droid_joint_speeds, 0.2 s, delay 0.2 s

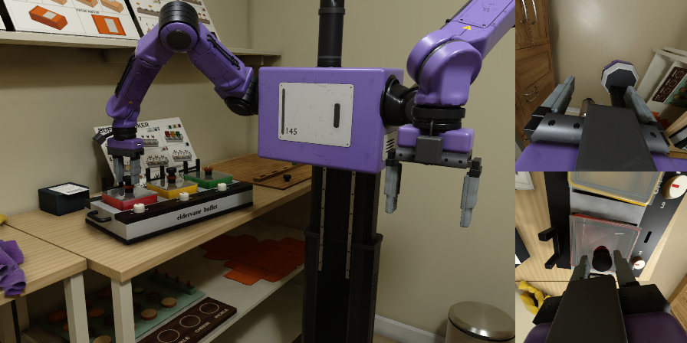R joints 128 0 -62 123 82 -58 81, 270 -532 150, 0 0 -100, -17 99 0, 46. L joints 168 35 2 114 -21 -70 36, 441 340 271, 0 0 -100, 0 -100 0, 94. Torso joints 844. Base. Camera 1078 453 472, -81 -53 -24, -55 84 1

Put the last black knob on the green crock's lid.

[0.16, -0.17, -0.15, 0.04, -0.18, -0.19, 0.13, 0.45, 0.01, 0.01, -0.01, 0.01, -0.01, 0.00, 0.00, 0.00, 0.000, 0.000, 0.000, 0.00]
